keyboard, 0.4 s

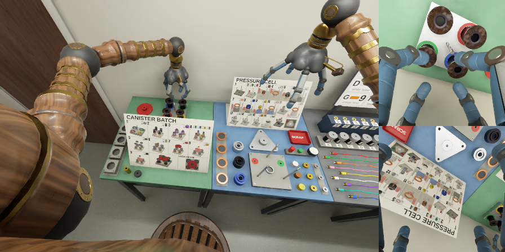R 424 479 538, 0 100 0, -95 0 31, 195, tips 0 -110 179, 109 0 179, 0 109 179, -109 0 179. L -78 708 729, -5 99 -9, -49 -10 -87, 64, tips 0 41 179, 42 0 179, 0 -42 179, -42 0 179. Base. Camera 1715, 0 82 57, 100 0 0

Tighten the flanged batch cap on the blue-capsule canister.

L> a14 r1 w1 i1 q24 x1
